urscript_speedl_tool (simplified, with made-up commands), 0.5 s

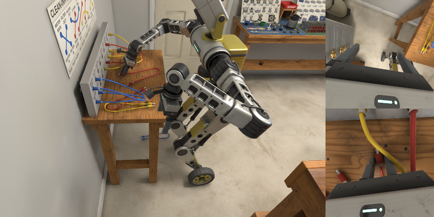R -233 795 1177, -45 89 -14, -30 0 95, 29. L 25 578 550, -19 98 -3, -15 0 99, 110. Base. Camera 1590, 3 69 73, 100 -4 0

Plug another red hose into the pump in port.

right: speedl(in_tool([0.002, -0.003, 0.002, 0.00, 0.01, 0.00]), a=5)
right: rq_move(188)
left: speedl(in_tool([0.000, 0.000, 0.000, 0.00, 0.00, 0.00]), a=5)
left: rq_move(0)
set_base([0.000, 0.000, 0.000])
